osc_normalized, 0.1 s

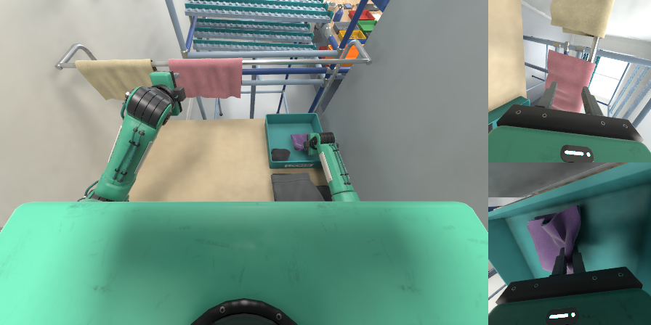R 634 -358 41, 41 1 -91, -91 -1 -41, 11. L 594 218 474, 91 2 -41, 41 0 91, 50. Base. Head 0 62. Camera 119 0 831, 47 0 -88, 0 -100 0

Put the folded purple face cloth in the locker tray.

[-0.025, -0.002, -0.004, 0.000, 0.045, 0.007, 0.86, 0.000, 0.000, 0.000, 0.000, 0.000, 0.000, 0.09, 0.000, 0.000, 0.000, 0.000, 0.000]
